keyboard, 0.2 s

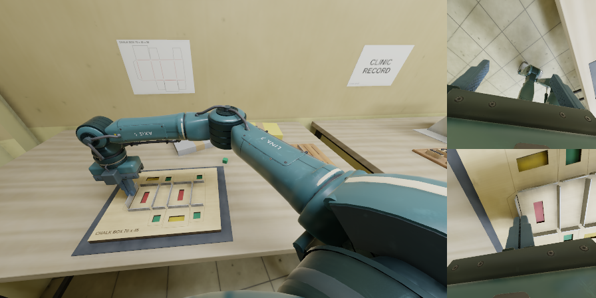R -291 374 310, 0 100 0, 100 0 9, 1. L -492 296 -23, 0 100 0, 62 0 78, 110. Base. Head -34 35. Camera 424, 0 57 82, 100 0 0

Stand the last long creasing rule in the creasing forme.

R> d1 f5 x1
